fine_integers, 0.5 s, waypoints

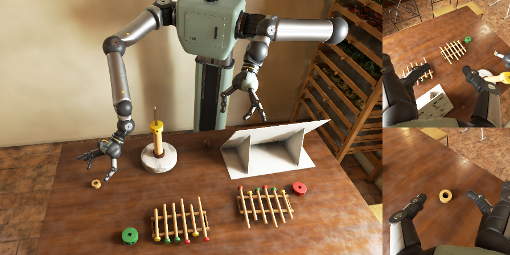R 805 -229 67, 79 -21 -58, -21 -97 7, 82, tips 0 -50 145, 23 102 129, 0 49 146, -23 103 129. L 593 279 402, 74 -7 -67, -9 -100 0, 66, tips 0 43 145, 23 -103 129, 0 -41 147, -23 -102 129. Base. Camera 1368 398 1036, -69 -25 -68, -36 93 2
80473,-22904,6725,26439,-2335,13529,8163,0,-5026,14466,2303,10213,12917,0,4908,14602,-2303,10259,12901,59288,27877,40239,28379,-1253,12517,6568,0,4269,14500,2303,-10254,12914,0,-4069,14682,-2303,-10232,12936,0,0,0

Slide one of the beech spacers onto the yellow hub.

82056,-23518,3295,26433,-2334,13535,6040,0,-3845,14466,2303,10219,12911,0,3645,14600,-2303,10222,12944,59273,27952,40244,28373,-1250,12523,6600,0,4324,14495,2303,-10271,12873,0,-4082,14677,-2303,-10224,12945,0,0,0
